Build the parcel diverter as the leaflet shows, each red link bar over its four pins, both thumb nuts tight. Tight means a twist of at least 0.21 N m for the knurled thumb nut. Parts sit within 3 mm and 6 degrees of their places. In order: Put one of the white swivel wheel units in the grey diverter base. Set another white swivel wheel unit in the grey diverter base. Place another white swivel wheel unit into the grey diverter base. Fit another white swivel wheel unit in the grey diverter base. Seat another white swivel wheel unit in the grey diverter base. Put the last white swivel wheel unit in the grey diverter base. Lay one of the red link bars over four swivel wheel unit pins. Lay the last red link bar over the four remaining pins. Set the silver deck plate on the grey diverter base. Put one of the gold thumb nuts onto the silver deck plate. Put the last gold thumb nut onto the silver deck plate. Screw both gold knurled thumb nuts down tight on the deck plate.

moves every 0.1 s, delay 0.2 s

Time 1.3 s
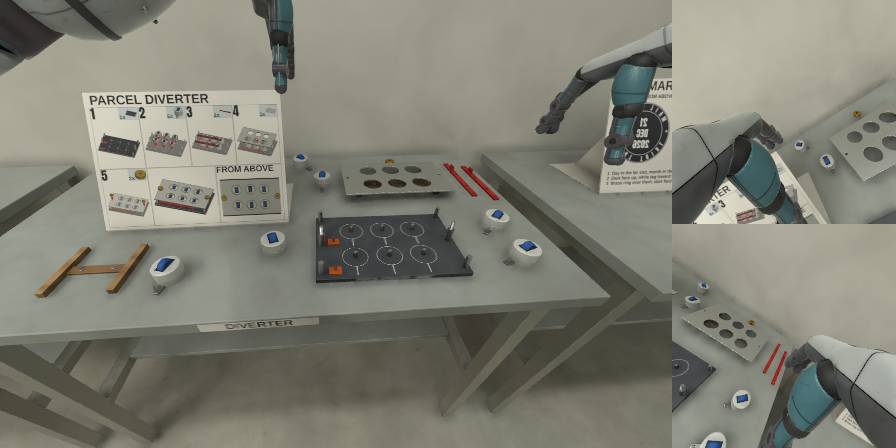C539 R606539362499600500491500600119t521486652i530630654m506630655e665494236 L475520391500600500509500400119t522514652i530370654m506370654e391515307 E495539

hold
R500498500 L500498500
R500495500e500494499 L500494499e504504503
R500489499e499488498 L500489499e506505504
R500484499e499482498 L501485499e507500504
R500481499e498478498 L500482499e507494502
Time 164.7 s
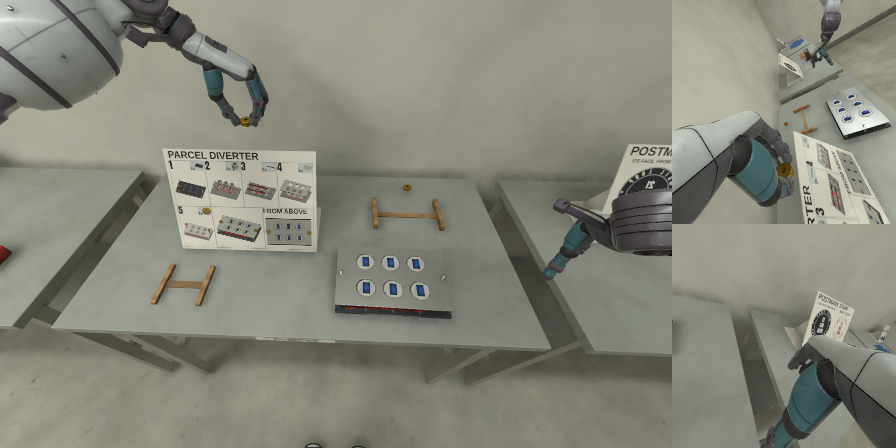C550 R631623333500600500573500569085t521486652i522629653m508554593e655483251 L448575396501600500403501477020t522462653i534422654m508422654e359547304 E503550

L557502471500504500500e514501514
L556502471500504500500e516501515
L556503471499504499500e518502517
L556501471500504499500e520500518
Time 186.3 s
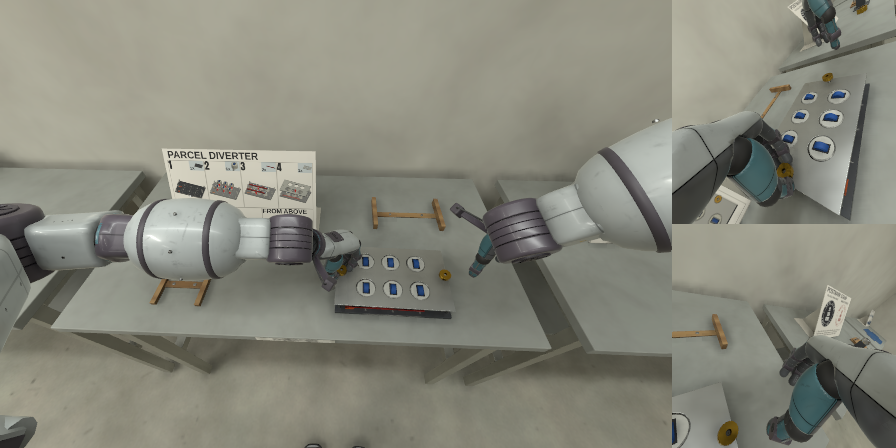C550 R589631332500600500582500557063t522515653i533601655m509596655e640495291 L504647337500600500431500428020t521463653i534422654m509422655e371580307 E503550

R477519501500502501500t500508500i500495500e483522525
R491518500t500503500i500497500e490515514
R500512500t500499500e499509504
Rt500503499i500497499m500498499
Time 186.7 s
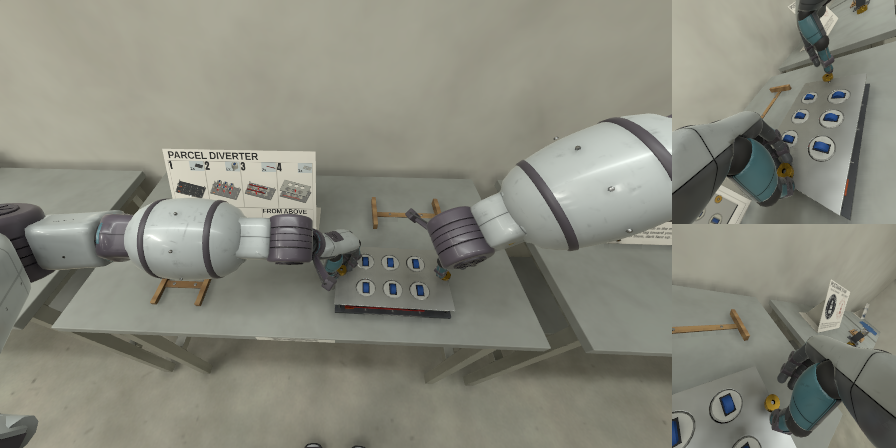C550 R572638333500600500585500552042t522526653i533588655m509588655e631508307 L504648337500600500431500428020t521463653i534422654m509422655e371580307 E503550

Rt500501500i500499500m501500500
Rt500502500i500499500m500499500
Ri500501500m500501500
hold
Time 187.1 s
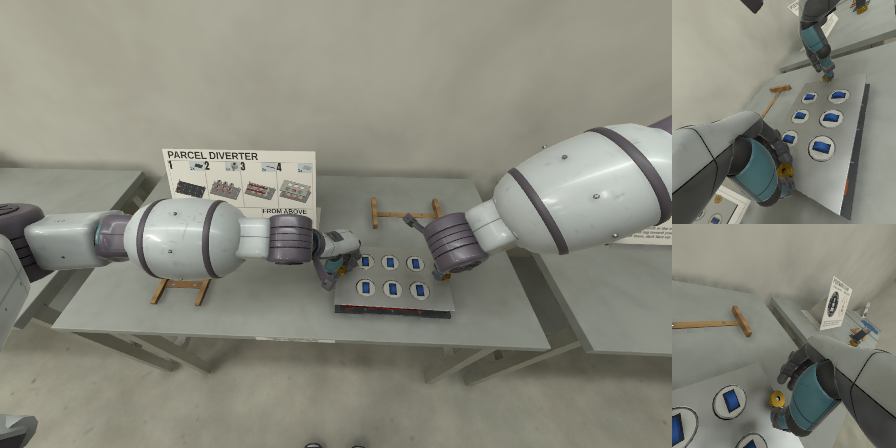C550 R572641333500600500585500552038t522528653i533586654m509587654e631511308 L504648337500600501431500428020t521463653i534422654m509422655e370580307 E503550

R499500500
hold
hold
hold
R500506500i500501500
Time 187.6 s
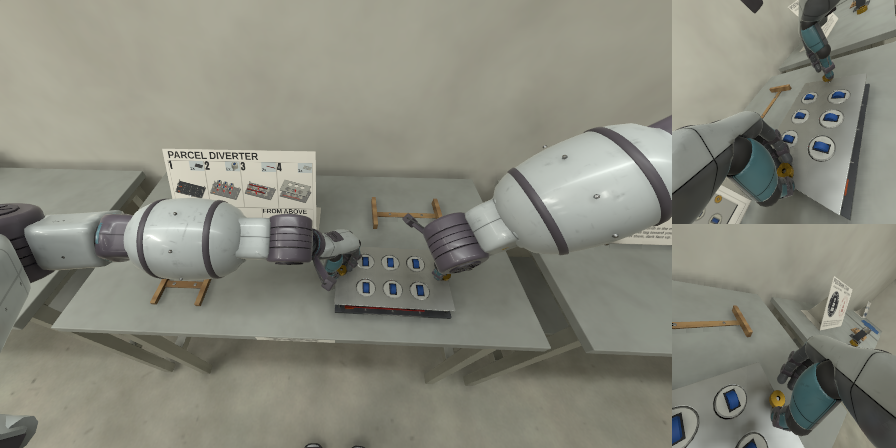C550 R572641333500600500585500552038t522529653i533587654m509587654e631511308 L504648337500600500431500428020t521463653i534422654m509422655e371580307 E503550

R501512500t500504500i500499500m500498500
R501515500t500501500i500499500m500499500
R500512501t500503500m500499500
R499507500t499499500i500499500
hold
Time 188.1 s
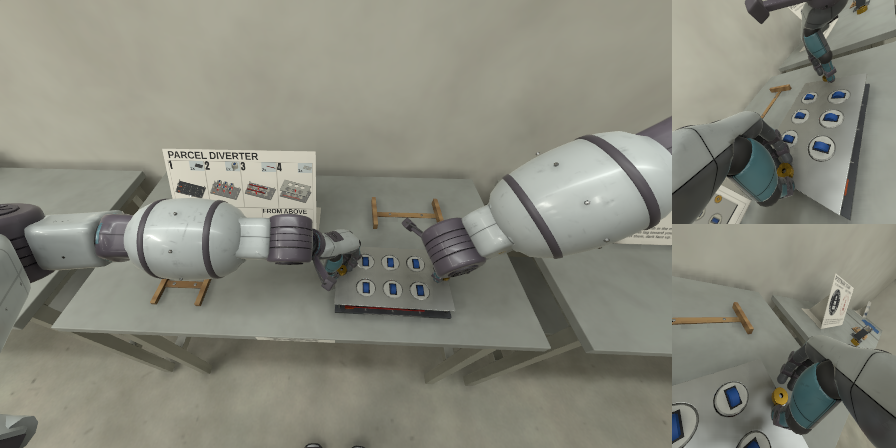C550 R572645333500600500585500552035t522531653i533587654m509586654e630513309 L504648337500600500431500428020t521463653i534422654m509422655e371580307 E503550

hold
Rt500501500m500499500
Rt500505500i500496500m500495500
Ri500493500m500492500
Rt500504500i500496500m500495500
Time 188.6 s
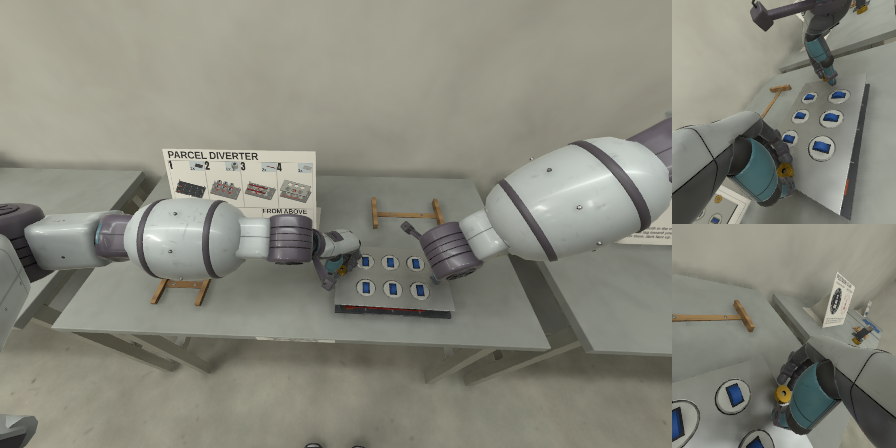C550 R572647333500600500585500552035t521530653i533586654m509586654e630514310 L504648337500600500431500428020t521463653i534422654m509422655e371580307 E503550

Rt500504500i500501500m500501500
Rt500504500m500501500
Rt500501500i500499500m500499500
Rt501511497i499493499m500493498
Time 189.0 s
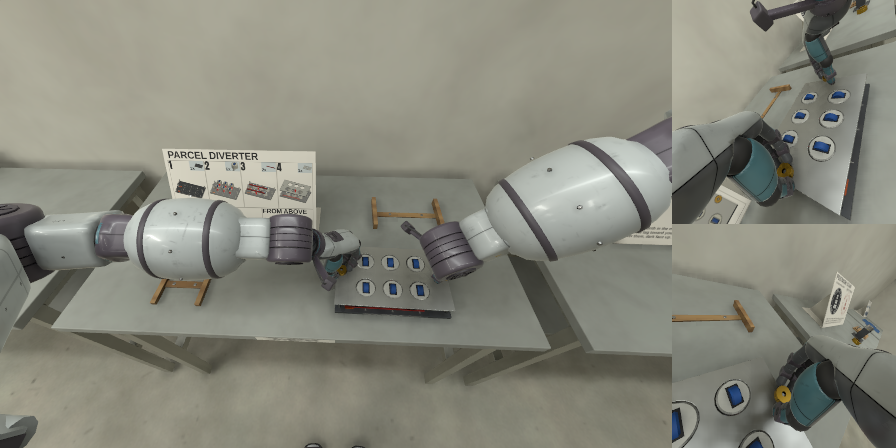C550 R572647333500600500585500552025t522536653i534583655m509582655e630514310 L504648337500600500431500428020t521463653i534422654m509422655e370580307 E503550

Rt502524492i499486497m499487495
Rt503527490i498485496m499486494
Rt502527490m499486494
Rt502526491m500487495
Rt502525491
hold
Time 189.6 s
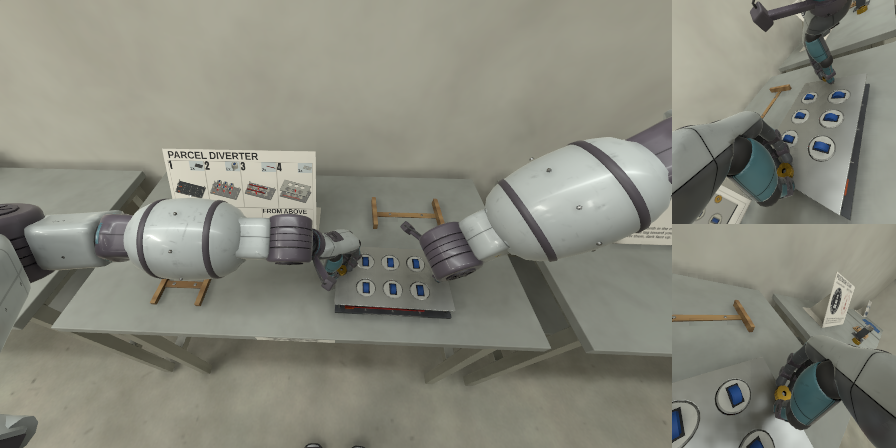C550 R572647333500600500585500552019t522540652i534580655m508579654e629515310 L504648337500600500431500428020t521463653i534422654m509422655e371580307 E503550

Rt502524492m499488496
R500500500500502500500t502523492i499488496 L499500501500502500500t501485495i498509497m500508496
R500500501500511500500 L499500501500511500500t501484495
R500500501499521500500t502522493m500489496 L499499501499521500500m500509496
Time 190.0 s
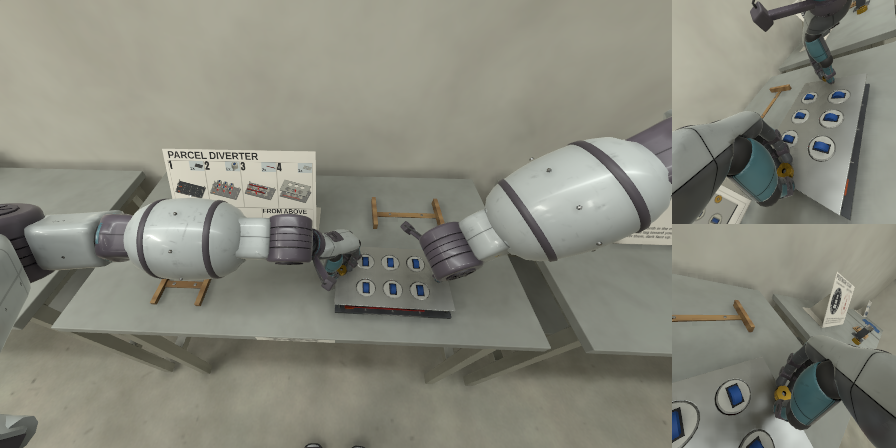C550 R572647333500600500585500552020t522539653i533580655m509579654e629515310 L504648337500600500431500428020t521463653i534422654m509422655e371580307 E503550

R500499501499528500500t502521493i498490497 L499499501499528500500t501480494i498511497m500510496
R500500501499532499500m500490496e495513507 L499500501499532500500t501479493i498512496m499511495e498466511
R500500500500533499500t503520494 L499499501500534500500t501478493
R500500500500533500500 L499499501500534500500t501479493
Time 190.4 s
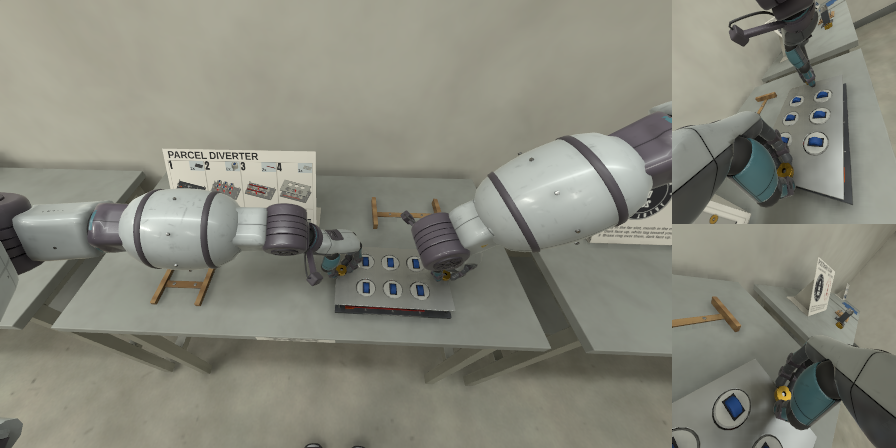C550 R572647333499600500596501529019t521539653i534579654m509579654e628517312 L504648337500600500415500447020t522462653i534422654m509422654e369574308 E503550

R500500500500532500500 L499499501499532500500e511469518
R500500500499532500500i498491498 L499499502499531500500
R500500500499531500500t503520494 L499499502499531500500t501478493i498513496m500512495e517484517
R501500499500532500500t503519494m499491496 L499499502499533500500e519492516
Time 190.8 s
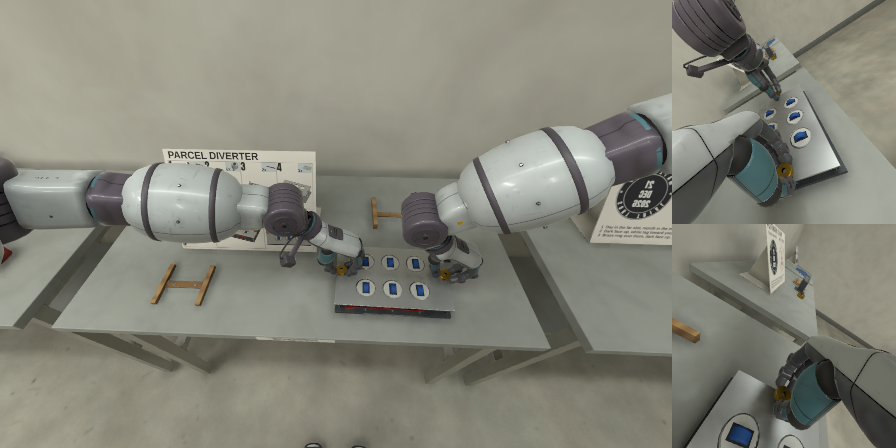C550 R572647333500600501598500482020t521539653i534579654m509579654e626522315 L504648337499600501400500492019t522462652i534422654m509422654e372561315 E503550

R501500499500534500500 L499499502499535500500
R501500499499536500500e511512493 L500499501499537500500
R501500499499542500500e509502493 L500499501500542501500e532508520
R501500499500550501500t502518494i499492497m500493497 L500499501500551501500e544504526
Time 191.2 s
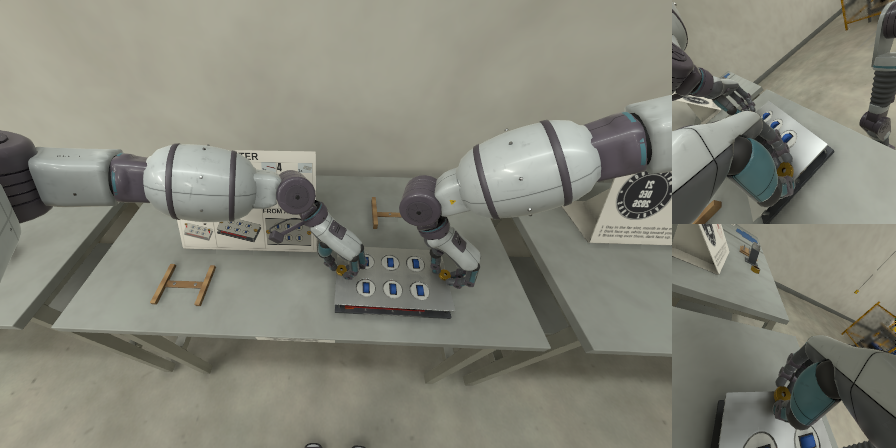C550 R572647334500600501580500440020t522538653i534579655m509578654e628526314 L503648338500600500407500538019t522461652i534422654m509422654e379558321 E503550

R501500499500556501500e514491486 L500499501500557501500t501480494m499512495
R502500499500559501500t502520494 L501499501500559501500
R501499499500559501500t503524493i498492498m500492498e522487477 L500499501500560502500e559494526
R501500498500559501500t503525492i498490497m500490497e527488471 L500499501500560502500e558490524
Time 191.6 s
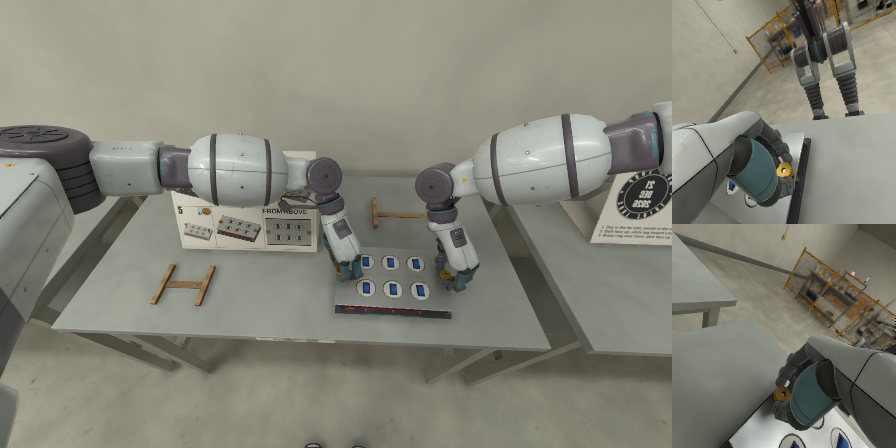C550 R573647333501600500523500403020t521537653i534578654m509577653e633526309 L504648337501600500452500588019t521461652i534422654m509421654e394561330 E503550

R502499498500559501500t504526491i498490497e528486466 L501499501501560502500t503481494i498512496e555486520
R502500498500559501500t503524492m499491496 L500499500501559502500
R501500498501559501500t504522493i498491497 L500499500501560502500e543483512
R501500497501559501500 L500499500501560501500e537479510
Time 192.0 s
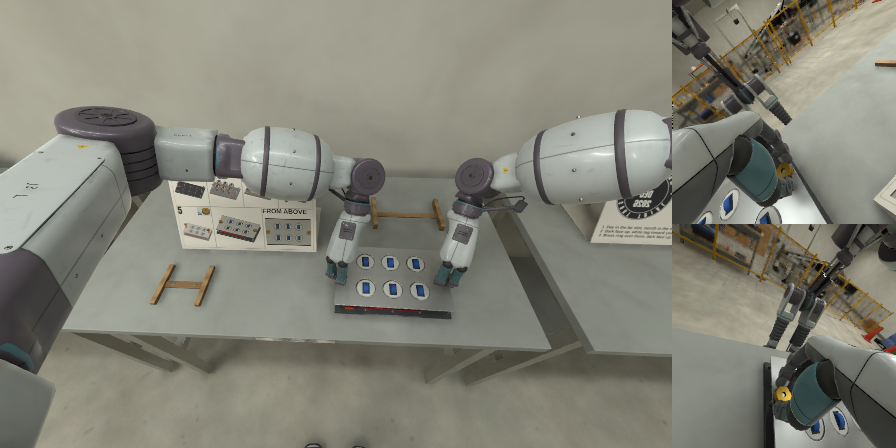C550 R573646333501600500442500418019t521538653i534578654m509578654e642520299 L504648337502600499534500594019t520462653i534423654m509422654e415558339 E503550

R501500497502552501500t502511498i499495499m500496499 L500499500501552501500t501490498i499505499m500505499e531471508
R501500498501540501500t500499500i500499500m501500500 L500499500501539501500t500499500i500499500m500499500e526466506
R500499499501519501500i501500500 L499499500501519501500t499500500
R500500499501495501500t501499500i500500499m500500499 L499500501501496501500i500499500m500499500
